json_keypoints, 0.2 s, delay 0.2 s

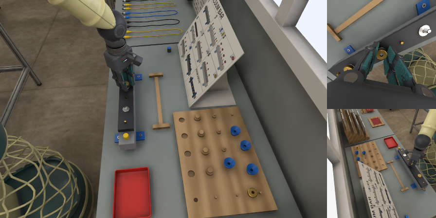R 653 -137 104, 0 1 -100, -96 -29 0, 24. Camera 485 -692 668, 31 52 -80, 84 -54 -3
{"arm": {"points": [652.7, -138.3, 224.0, 673.9, -130.5, 104.1, 631.7, -143.5, 103.9]}}

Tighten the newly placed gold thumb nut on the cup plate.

{"arm": {"points": [651.7, -136.0, 223.7, 662.1, -136.5, 103.8, 642.2, -134.2, 103.7]}}
